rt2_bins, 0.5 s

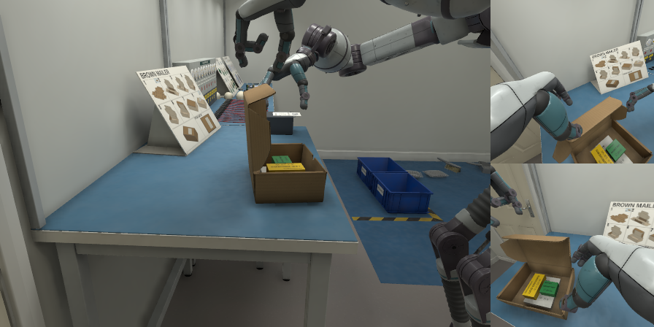R 701 35 185, -3 57 -82, 100 7 0, 90, tips 21 3 153, 30 112 155, 6 113 155. L 762 253 308, 5 -35 -94, -98 14 -11, 33, tips 22 -21 154, 21 -95 155, 9 -54 93. Base. Camera 740 998 332, 7 -94 -32, -100 -7 0

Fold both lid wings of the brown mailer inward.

0 128 128 128 128 128 128 63 128 128 128 127 129 128 128 128 128 144 188 104 112 100 64 183 128 128 128 128 128 128 128 128 128 128 128 128
